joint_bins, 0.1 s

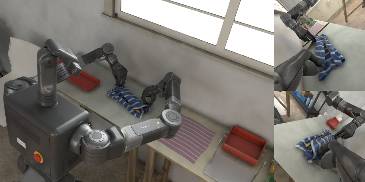R joints 91 27 -80 58 116 -81 -76, 591 -120 813, 0 1 -100, -23 97 1, 6, tips 13 36 125, 24 57 126, 7 57 126, -10 42 59, -22 41 53. L joints 79 19 -47 51 91 -91 -71, 618 113 819, 0 -7 -100, 10 99 -7, 0, tips 12 -42 125, 25 -49 125, 7 -54 128, -10 -42 58, -21 -41 53. Torso joints 180. Base. Camera -319 -608 1757, 65 41 -64, 58 -81 7

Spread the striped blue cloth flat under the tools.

128 128 128 128 128 128 128 0 128 124 129 128 131 128 128 131 128 128 128 130 127 128 129 128 128 128 128 128 128 128 0 128 128 128 128 128 128 128 128 128 128 128 128 128 128 128 128 128 128 128
